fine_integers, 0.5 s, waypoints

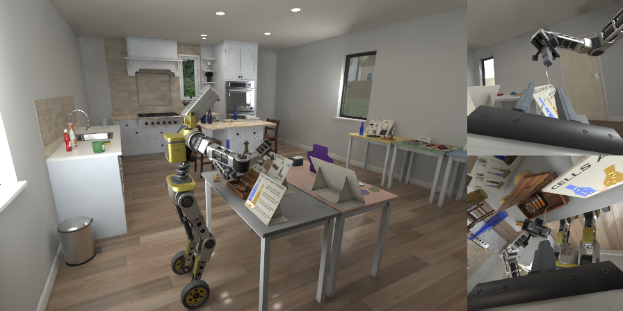R 395 -204 293, -16 64 -75, -37 -75 -55, 0. L 386 -126 215, 24 -88 42, -87 -39 -31, 40. Base. Camera -366 -1578 777, 40 88 -26, 91 -42 0
39473,-20432,29285,-24267,3922,3636,0,38647,-12575,21549,9289,-10140,19051,4017,0,0,0

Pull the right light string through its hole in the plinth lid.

39352,-21128,30449,-24268,3934,3623,0,38643,-12569,21556,9286,-10146,19052,4017,-1,-1,0
